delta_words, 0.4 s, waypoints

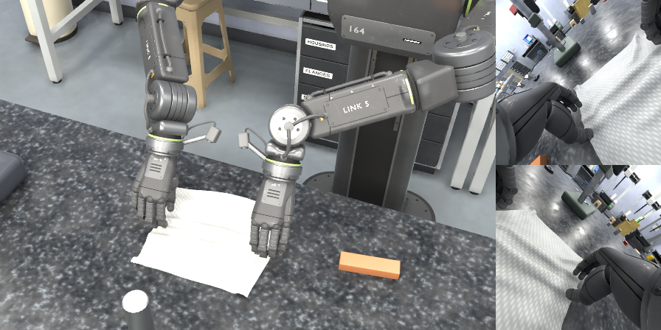R -149 801 702, 0 100 0, -30 0 -95, 26, tips 13 20 105, 18 58 105, 4 58 105, -11 59 102, -23 61 92. L 24 801 648, 0 100 0, 30 0 95, 41, tips 13 -12 104, 17 -66 105, 3 -66 105, -11 -67 102, -23 -68 91. Camera 836, 0 70 72, 100 0 0

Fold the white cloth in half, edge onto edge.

R down 24 near 1t500500500i500501500m500500500r500500500l500500500 L down 23 near 1 close 1t500500500i500500500m500500500r501501500l500500500
